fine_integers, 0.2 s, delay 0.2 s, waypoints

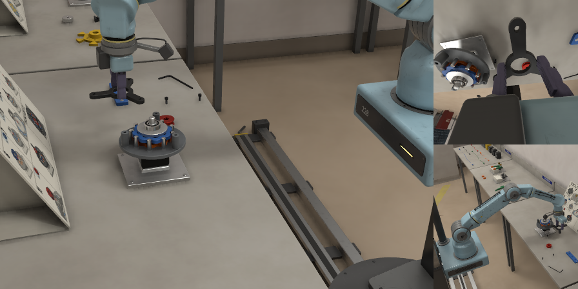R 716 -88 118, 0 0 -100, 5 -100 0, 47. Base. Camera 921 1212 743, -26 -83 -49, -96 29 2
71586,-8799,11762,31369,757,64,4732,0,0,0

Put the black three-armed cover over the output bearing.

71002,-6480,13820,31369,915,32,4192,0,-47,-1
